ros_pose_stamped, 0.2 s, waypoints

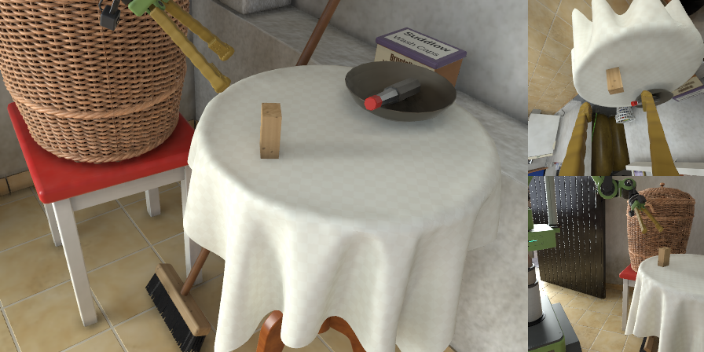R 541 542 863, 70 10 -70, -16 99 -2, 96. Camera 708 -181 1221, -10 79 -60, 99 16 5
pose: {position: {x: 0.5406, y: 0.5419, z: 0.8634}, orientation: {x: -0.079, y: 0.920, z: 0.024, w: 0.384}}
gripper: {position: 0.0956}

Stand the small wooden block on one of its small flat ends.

finished: true
